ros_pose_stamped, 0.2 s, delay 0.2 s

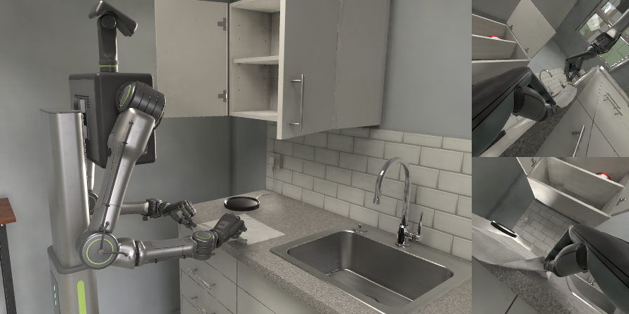R 427 -234 961, 72 30 -63, 58 22 78, 0, tips 17 48 149, 20 61 149, 7 53 75, -12 51 67, -26 49 61. L 385 29 921, 35 -73 -58, -22 54 -81, 0, tips 17 -45 149, 20 -60 149, 8 -53 75, -12 -49 67, -26 -49 61. Camera -367 -1329 1530, 57 80 -20, 81 -58 0
right_pose: {position: {x: 0.4273, y: -0.2340, z: 0.9613}, orientation: {x: 0.507, y: 0.745, z: 0.361, w: 0.238}}
right_gripper: {position: 0.0000}
right_thumb: {thumb_x: 0.0172, thumb_y: 0.0476, thumb_z: 0.1486}
right_index: {index_x: 0.0199, index_y: 0.0607, index_z: 0.1493}
right_middle: {middle_x: 0.0074, middle_y: 0.0532, middle_z: 0.0748}
right_ring: {ring_x: -0.0120, ring_y: 0.0513, ring_z: 0.0667}
right_little: {little_x: -0.0261, little_y: 0.0495, little_z: 0.0606}
left_pose: {position: {x: 0.3849, y: 0.0285, z: 0.9207}, orientation: {x: -0.181, y: 0.870, z: -0.445, w: 0.111}}
left_gripper: {position: 0.0000}
left_thumb: {thumb_x: 0.0167, thumb_y: -0.0446, thumb_z: 0.1487}
left_index: {index_x: 0.0200, index_y: -0.0596, index_z: 0.1490}
left_middle: {middle_x: 0.0076, middle_y: -0.0531, middle_z: 0.0751}
left_ring: {ring_x: -0.0120, ring_y: -0.0492, ring_z: 0.0675}
left_little: {little_x: -0.0258, little_y: -0.0485, little_z: 0.0611}

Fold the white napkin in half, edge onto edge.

right_pose: {position: {x: 0.4318, y: -0.2358, z: 0.9733}, orientation: {x: 0.558, y: 0.737, z: 0.338, w: 0.178}}
right_thumb: {thumb_x: 0.0184, thumb_y: 0.0595, thumb_z: 0.1446}
right_index: {index_x: 0.0218, index_y: 0.0507, index_z: 0.1453}
right_middle: {middle_x: 0.0074, middle_y: 0.0527, middle_z: 0.0752}
right_ring: {ring_x: -0.0121, ring_y: 0.0515, ring_z: 0.0667}
right_little: {little_x: -0.0251, little_y: 0.0486, little_z: 0.0610}
left_pose: {position: {x: 0.3929, y: 0.0286, z: 0.9468}, orientation: {x: -0.289, y: 0.854, z: -0.432, w: -0.018}}
left_thumb: {thumb_x: 0.0187, thumb_y: -0.0566, thumb_z: 0.1447}
left_index: {index_x: 0.0220, index_y: -0.0476, index_z: 0.1451}
left_middle: {middle_x: 0.0076, middle_y: -0.0532, middle_z: 0.0749}
left_ring: {ring_x: -0.0120, ring_y: -0.0512, ring_z: 0.0665}
left_little: {little_x: -0.0256, little_y: -0.0492, little_z: 0.0604}
